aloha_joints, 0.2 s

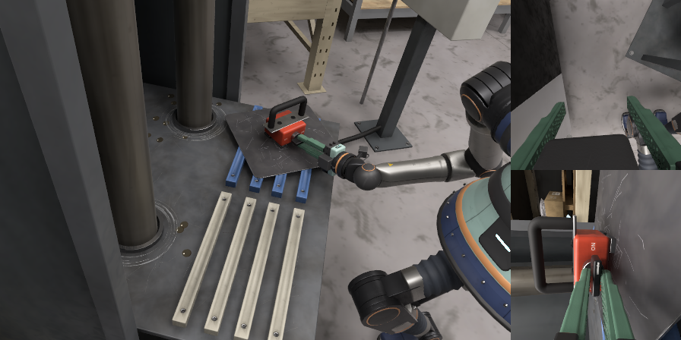R joints -36 9 16 115 -66 -56 6, 257 -545 580, 39 -90 -19, -3 20 -98, 13. L joints 94 54 -80 81 -89 103 -152, 494 346 788, 0 0 -100, 0 -100 0, 80. Torso joints 105. Camera 712 272 1334, -27 -67 -69, -96 28 10
[1.648, 0.937, -1.405, 1.418, -1.559, 1.804, -2.654, 1.00, -0.630, 0.162, 0.273, 2.001, -1.146, -0.971, 0.102, 0.16, 0.105]

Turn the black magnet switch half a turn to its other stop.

[1.648, 0.938, -1.404, 1.420, -1.559, 1.804, -2.653, 1.00, -0.629, 0.157, 0.280, 2.010, -1.126, -0.980, 0.098, 0.00, 0.105]
